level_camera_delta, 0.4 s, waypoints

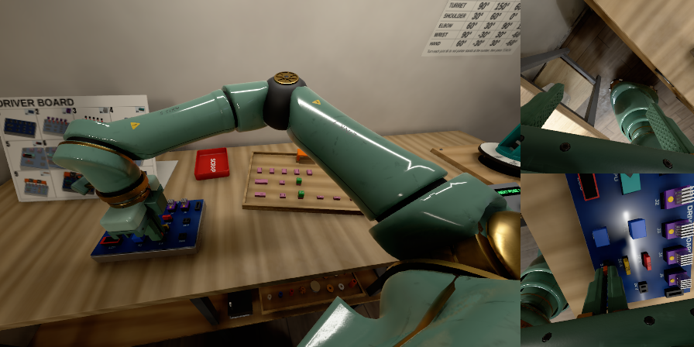R -225 343 208, 0 100 0, -10 0 100, 4. L -490 176 -38, 0 100 0, 79 0 61, 110. Base. Head -38 40. Camera 412, 0 64 77, 100 0 0

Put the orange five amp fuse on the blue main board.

R500503500500500500496 L500500500 B500500500
